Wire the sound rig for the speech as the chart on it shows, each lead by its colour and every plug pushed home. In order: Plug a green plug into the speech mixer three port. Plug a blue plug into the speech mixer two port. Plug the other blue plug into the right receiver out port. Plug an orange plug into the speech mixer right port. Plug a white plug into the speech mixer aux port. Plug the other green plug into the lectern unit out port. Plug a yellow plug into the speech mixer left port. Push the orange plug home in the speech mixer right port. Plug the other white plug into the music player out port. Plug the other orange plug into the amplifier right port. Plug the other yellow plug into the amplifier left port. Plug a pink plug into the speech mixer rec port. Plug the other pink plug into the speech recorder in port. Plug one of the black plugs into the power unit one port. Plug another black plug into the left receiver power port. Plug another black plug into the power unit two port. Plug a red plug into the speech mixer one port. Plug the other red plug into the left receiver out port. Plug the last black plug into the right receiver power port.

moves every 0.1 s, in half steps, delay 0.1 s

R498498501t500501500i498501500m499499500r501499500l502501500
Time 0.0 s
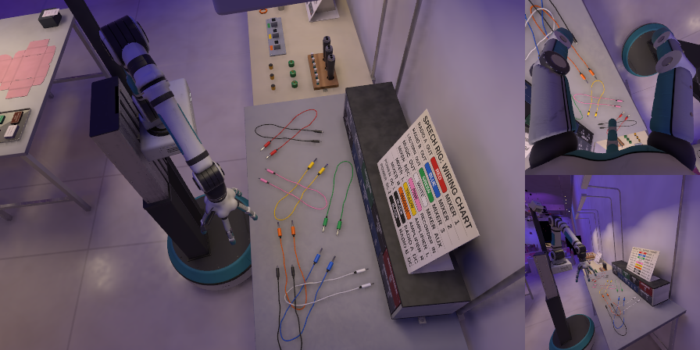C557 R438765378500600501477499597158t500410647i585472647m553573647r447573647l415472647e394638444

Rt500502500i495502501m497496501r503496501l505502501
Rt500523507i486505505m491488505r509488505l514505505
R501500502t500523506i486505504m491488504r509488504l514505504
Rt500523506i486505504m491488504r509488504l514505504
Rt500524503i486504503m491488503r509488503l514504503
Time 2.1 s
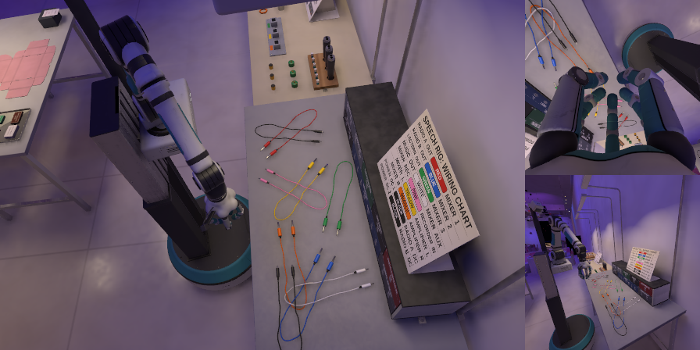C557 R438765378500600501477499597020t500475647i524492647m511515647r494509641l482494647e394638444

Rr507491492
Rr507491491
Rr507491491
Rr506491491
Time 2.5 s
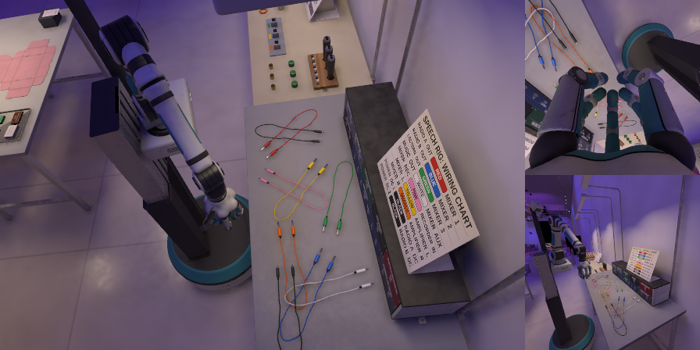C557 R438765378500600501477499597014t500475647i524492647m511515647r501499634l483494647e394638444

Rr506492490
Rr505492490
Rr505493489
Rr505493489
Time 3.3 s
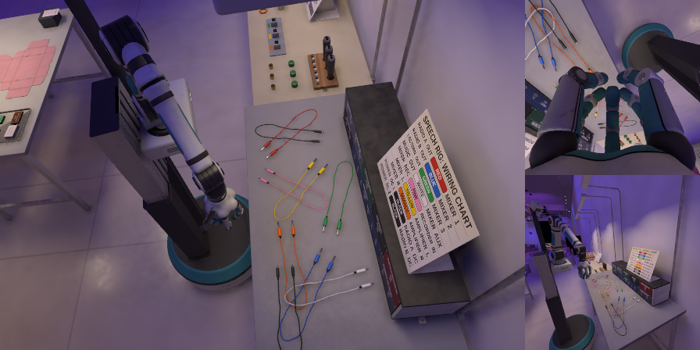C557 R438765378500600501477499597027t500475647i524492647m511515647r513483611l483494647e394638444

Rr500500496
Rr500500495
hold
Rr500500495
Rr500500495
Rr500500495
Rr500500495
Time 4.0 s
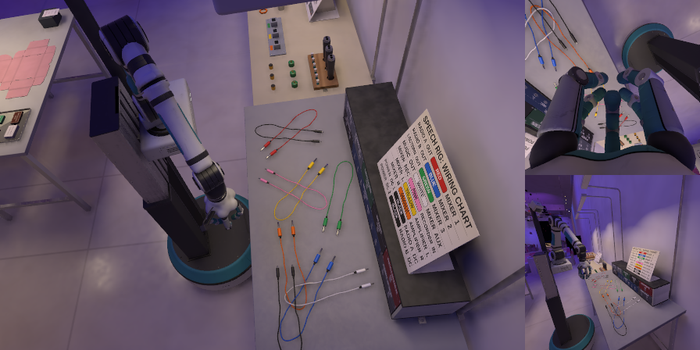C557 R438765378500600501477499597027t500475647i524492647m511515647r513482599l483494647e394638444

Rr500500495
Rr500501496
Rr499501496
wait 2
B500499500
B500495500
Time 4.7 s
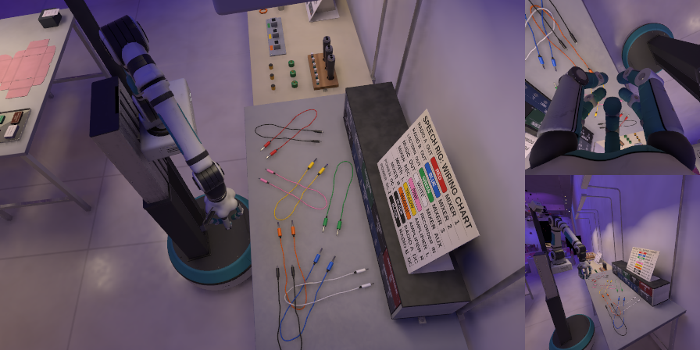C557 R438765378500600501477499597027t500475647i524492647m511515647r512483593l483494647e394638444

B500486500
B500476500
B500468500
B499460500
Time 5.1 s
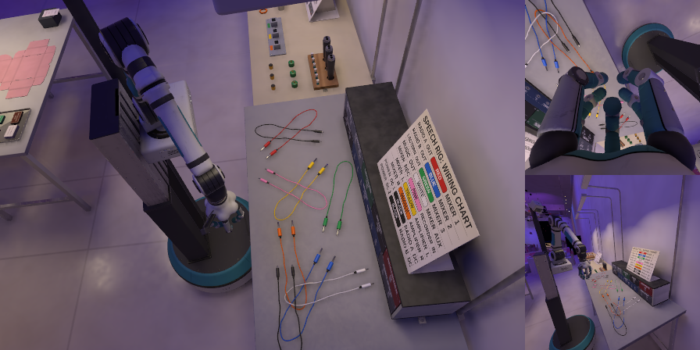C557 R439764371500600500477500597027t500475647i524492647m511515647r512483593l483494647e396638435

B499453499
B499448499
B500445500
B500443500
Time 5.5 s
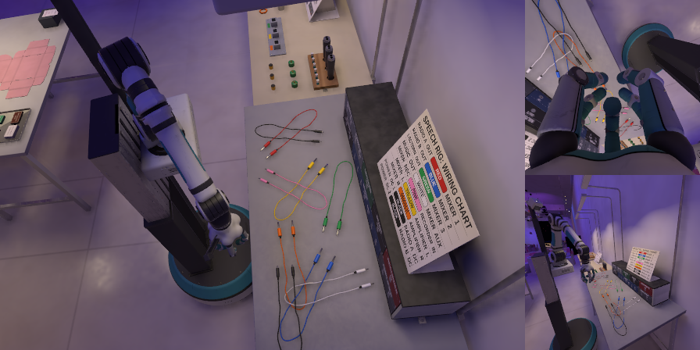C557 R444765350500600500477500597027t500475647i524492647m511515647r512483593l483494647e401638413

B499442500
B499442500
B499444499
B499448499
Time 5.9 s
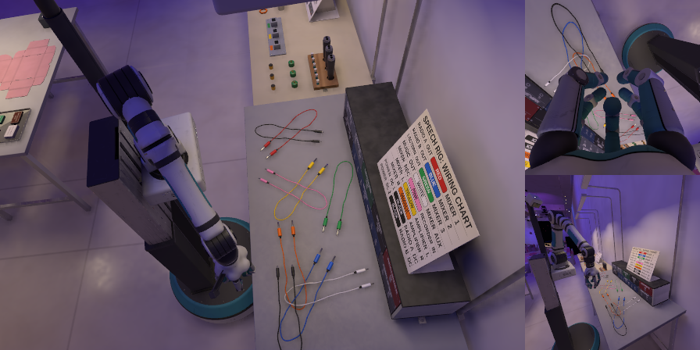C557 R450765325500600501477499597027t500475647i524492647m511515647r512483593l483494647e406638388

B500453500
B500460500
B500468500
B500476500
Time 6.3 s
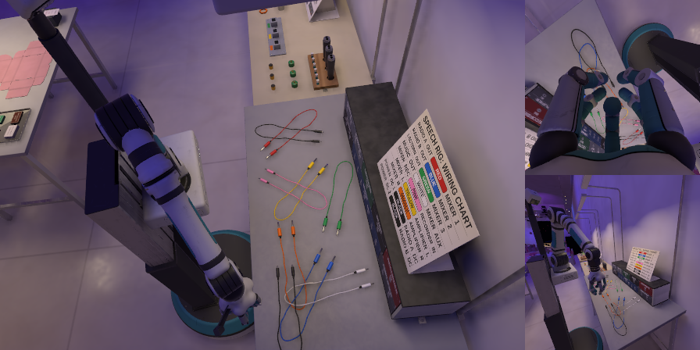C557 R454765305500600501477499597027t500475647i524492647m511515647r512483593l483494647e410638371

B500485500
hold
hold
hold
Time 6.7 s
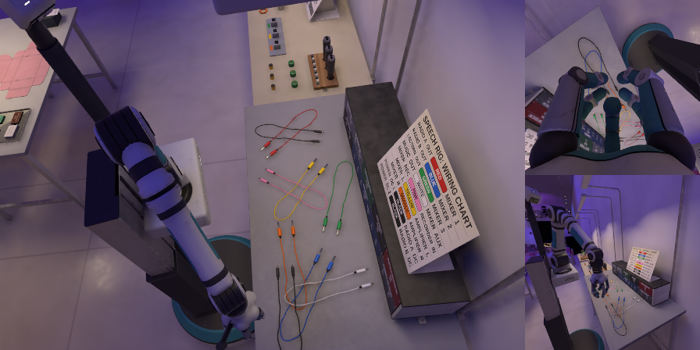C557 R455765300500600501477499597027t500475647i524492647m511515647r512483593l483494647e411638367

hold
hold
hold
hold
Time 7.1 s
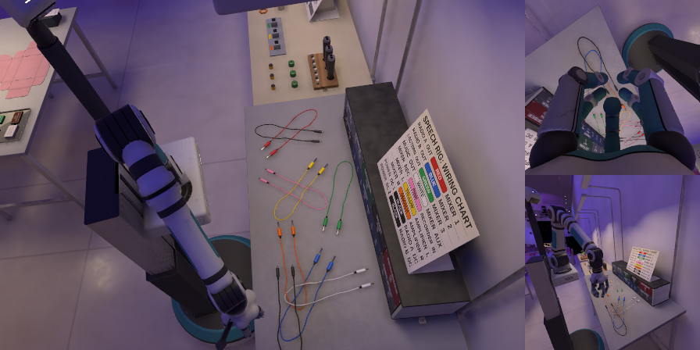C557 R455765300500600501477499597027t500475647i524492647m511515647r512483593l483494647e411638367

hold
R509504516
R519508531
R536514554498500501500
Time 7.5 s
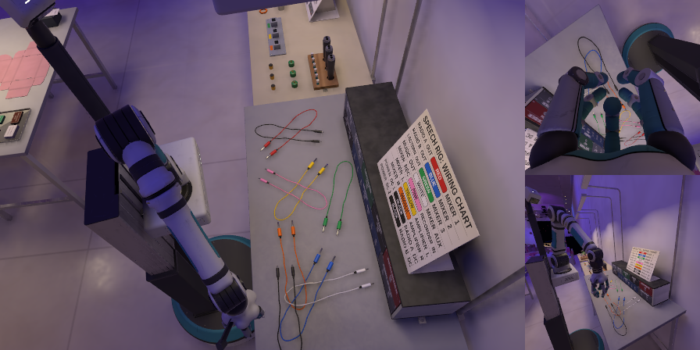C557 R457765302500600501477499597027t500475647i524492647m511515647r512483593l483494647e412638368

R549520575496498502500
R556526587494498502500
R557526589493498503500
R556528587490496502500
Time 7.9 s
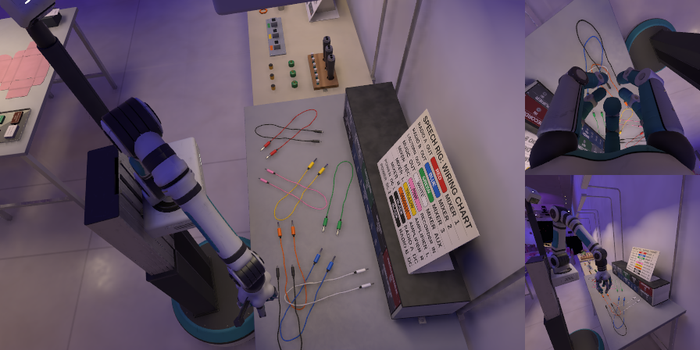C557 R466770316498600498476502597027t500475647i524492647m511515647r512483593l483494647e415638371

R556530587488494503500
R559530588489494505500
R563530589488494503500
R563530589488494503500
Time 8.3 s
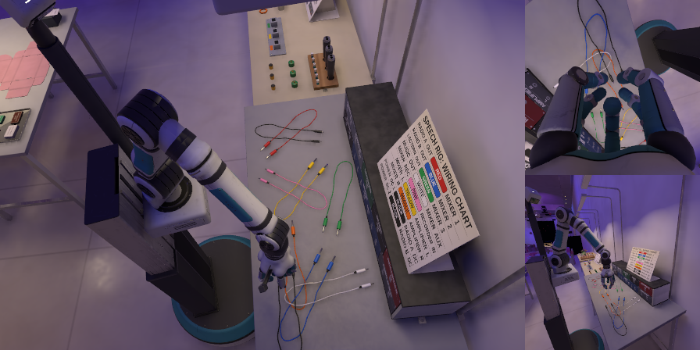C557 R479776335495599489472509596027t500475647i524492647m511515647r512483593l483494647e423639377

R559528590488496503500
R559526590486496504500
R559526590486494504500
R560526587488494503500
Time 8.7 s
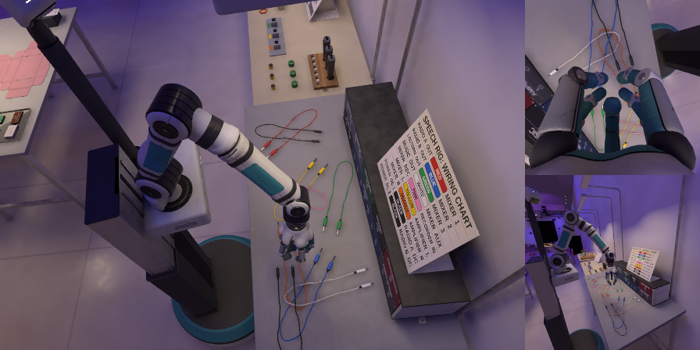C557 R495784358492597476467520592027t500475647i524492647m511515647r512483593l483494647e439645387

R560524587488496503500
R559526588488494503500
R557530589486494504500
R558530586486494504500
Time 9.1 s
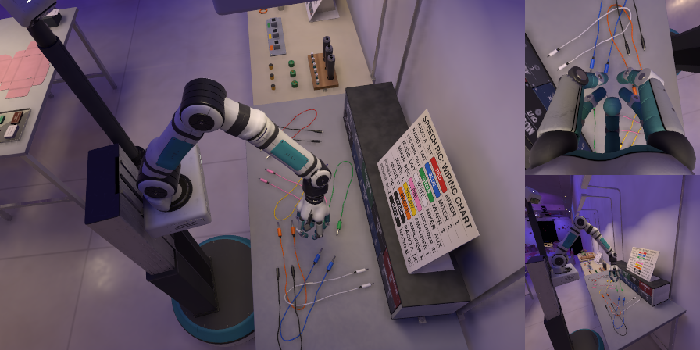C557 R509790377490594466462528588027t500475647i524492647m511515647r512483593l483494647e452654398

R560528587487494501500
R559528588487494501500
R557530589488496503500
R555532585488496503500
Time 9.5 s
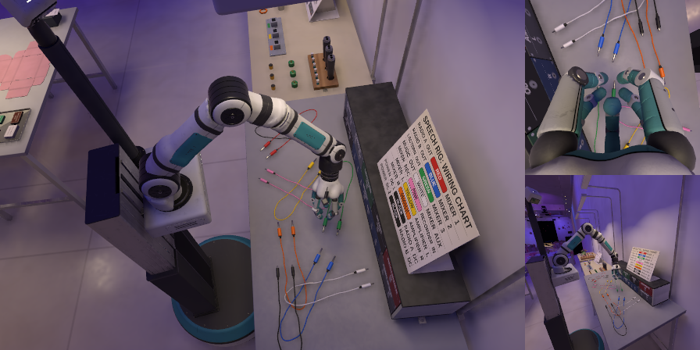C557 R521795395490590457459536584027t500475647i524492647m511515647r512483593l483494647e460664408

R554536582487494501500
R554546577489494500500
R550560568492496501500
R532576541496498500500
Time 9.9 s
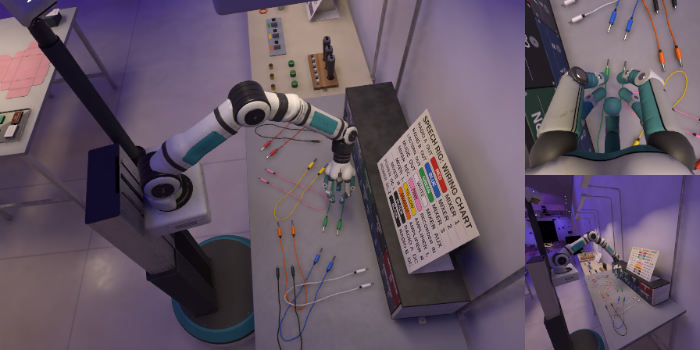C557 R534804413490585448455543578027t500475647i524492647m511515647r512483593l483494647e469682421

R514586512497498499500
R501574493
R497554488
R498526490
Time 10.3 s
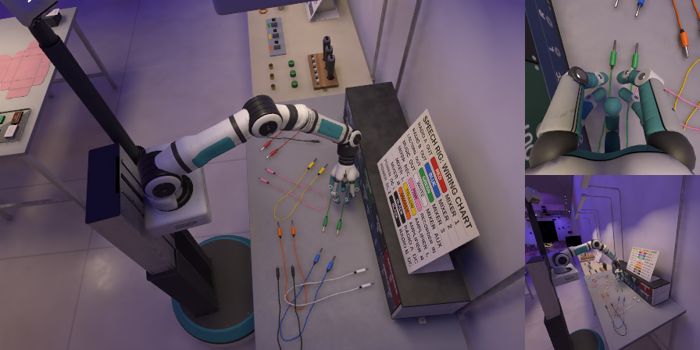C557 R538823418489583445454545577027t500475647i524492647m511515647r512483593l483494647e474703426

hold
hold
hold
hold
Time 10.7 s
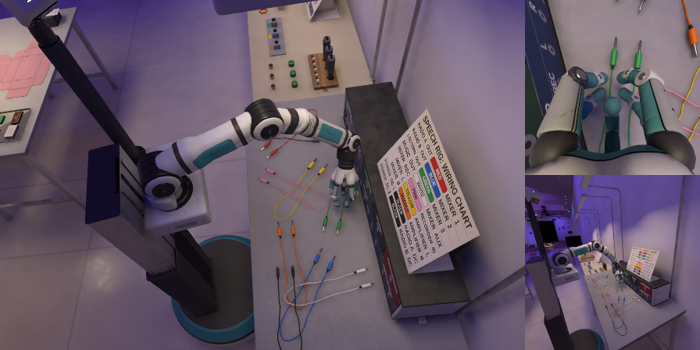C557 R538825418490583445454545577027t500475647i524492647m511515647r512483593l483494647e474703425

hold
R498498494
hold
hold
hold
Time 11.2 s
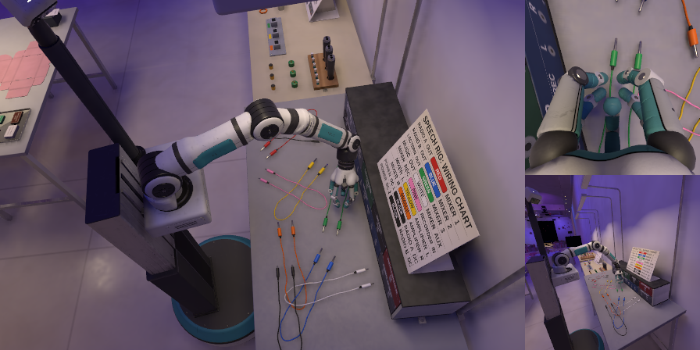C557 R538825417490583445454545577027t500475647i524492647m511515647r512483593l483494647e474703425

R494506481496500502500
R491516463492500501500
R488528446492500501500
R487534438492500501500
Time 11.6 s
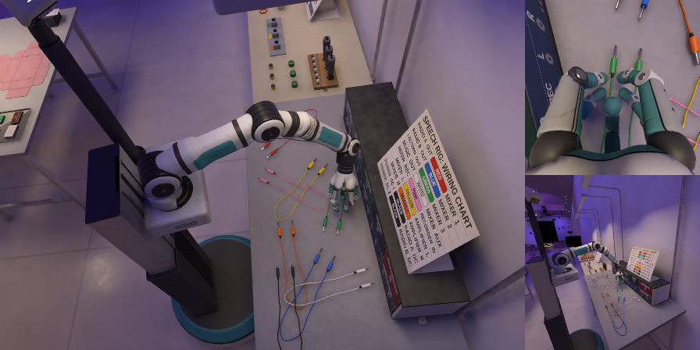C557 R537828410489581442453548575027t500475647i524492647m511515647r512483593l483494647e476706423

R487536449492500501500
R489536470492500501500
R496532484489498500500
R498526494491498499500
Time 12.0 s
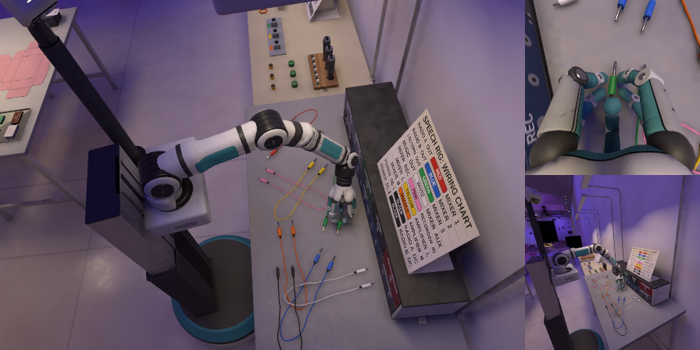C557 R535836403488576436453552571027t500475647i524492647m511515647r512483593l483494647e477713422

R497520499496500500500
R499514498
R501510497
R501506497500500500500
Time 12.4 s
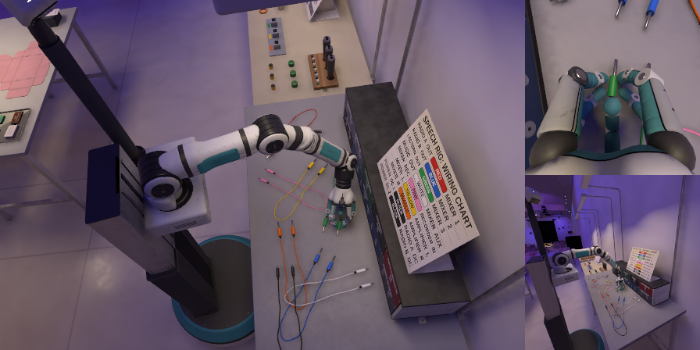C557 R535840403488575435453554570026t500475647i524492647m512513646r512483593l485494646e477718422

Rm498504501l496502501
Rm497506501l494503502
Rm495509502l491504503
Rm495510503l490505504
Rm490499499l504507499
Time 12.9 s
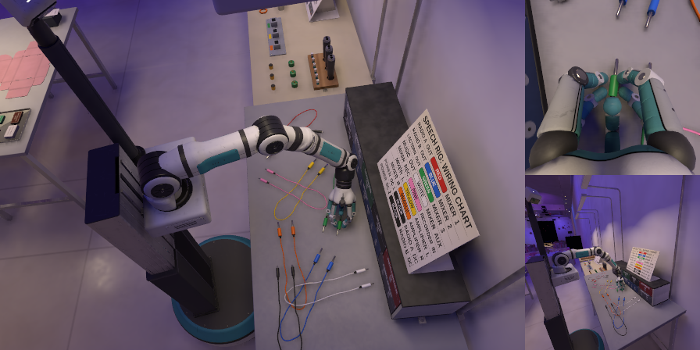C557 R535840402488574434453554570026t500475647i524492647m511513646r512483593l484494646e477718422

Rm489492493l509506495
Rm489493493
Rm493497495l505505497
R497502497m493499497l503506498
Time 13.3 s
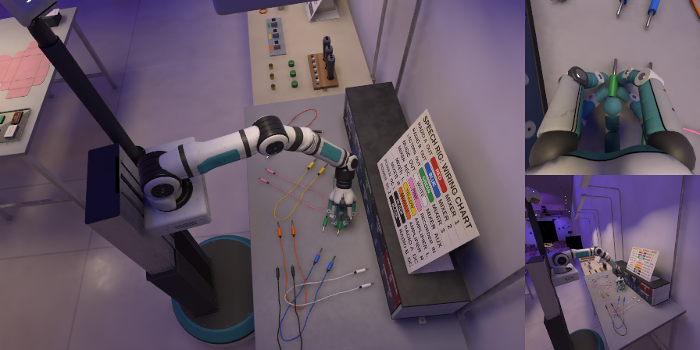C557 R536840403488574434453554570023t500475647i524492647m509510644r512483593l488495645e477719422

Rl502506498
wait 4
R497500497
R497496497
R497492499
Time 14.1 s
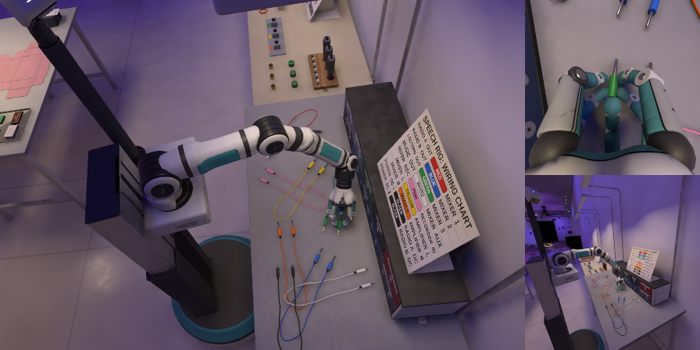C557 R536840403488574434453554570023t500475647i524492647m508511644r512483593l487495645e477718422

R499488498
R498484496m493495495
R497478497m493494495l506502497
R497466499m492493494
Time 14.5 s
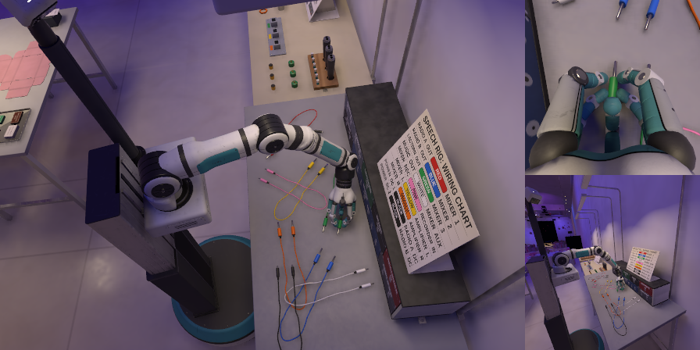C557 R535838402488575434453554570024t500475647i524492647m506513644r512483593l485497645e477715422

R495454504500496500500m492494494
R490448517500484500500m492494494l507503496
R485450530500470500500
R481462536500458500500
